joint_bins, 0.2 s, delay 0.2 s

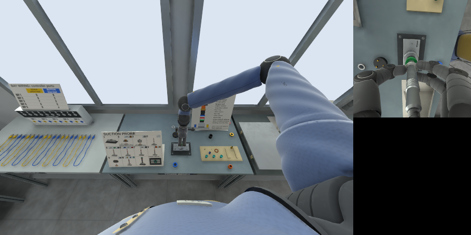R joints 87 33 -119 114 -61 -12 -2, 598 -127 142, -3 4 -100, -98 17 4, 20, tips 0 -24 160, 15 18 159, -15 18 160. Torso joints 932. Base. Head -9 48. Camera 136 -18 946, 66 -10 -75, -16 -99 0

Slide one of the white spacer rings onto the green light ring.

127 128 129 128 128 128 133 28 128 124 130 128 131 129 128 131 129 128 128 128 128 128 128
